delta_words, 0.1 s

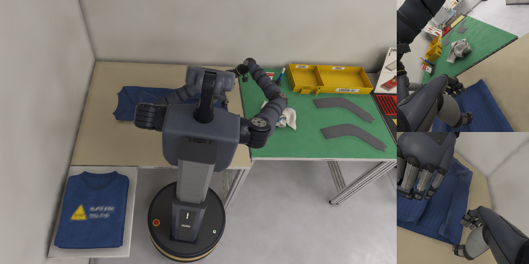R 275 1258 1206, 0 100 0, -99 0 12, 49, tips 15 15 124, 21 79 125, 4 79 125, -12 79 122, -28 82 110. L 219 1250 1040, -1 100 0, -99 -1 -17, 49, tips 15 -15 124, 21 -79 125, 4 -79 125, -13 -79 122, -28 -81 109. Base. Camera 1338, 7 82 56, 100 -9 0

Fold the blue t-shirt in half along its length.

R left 4 down 5 away 2 ccw 4 tipleft 1 open 1t500500500i500500500m500500500r500500500l500500500 L right 26 down 9 near 3 cw 4 close 1t500499500i500500500m500501500r500500500l500500500 B500500500
